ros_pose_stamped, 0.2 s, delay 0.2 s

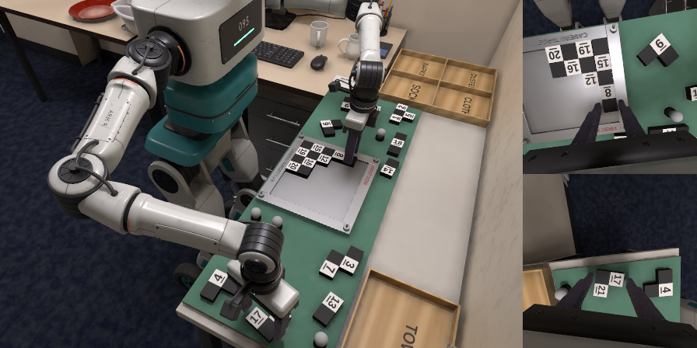R 444 -484 47, 1 0 -100, -96 27 -1, 78. L 455 55 53, 0 0 -100, 1 100 0, 41. Base. Camera 586 -760 788, -32 62 -72, 89 45 -1
right_pose: {position: {x: 0.4436, y: -0.4843, z: 0.0468}, orientation: {x: -0.605, y: 0.796, z: -0.001, w: 0.003}}
right_gripper: {position: 0.0776}
left_pose: {position: {x: 0.4548, y: 0.0551, z: 0.0530}, orientation: {x: -0.006, y: -1.000, z: 0.002, w: 0.001}}
left_gripper: {position: 0.0414}
base: {forward: 0.0000, left: 0.0000, turn_left: 0.000}

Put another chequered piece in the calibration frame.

right_pose: {position: {x: 0.4435, y: -0.4846, z: 0.0466}, orientation: {x: -0.605, y: 0.796, z: -0.001, w: 0.003}}
left_pose: {position: {x: 0.4459, y: 0.0798, z: 0.0825}, orientation: {x: -0.001, y: -1.000, z: 0.002, w: 0.001}}
base: {forward: -0.0001, left: 0.0000, turn_left: 0.000}
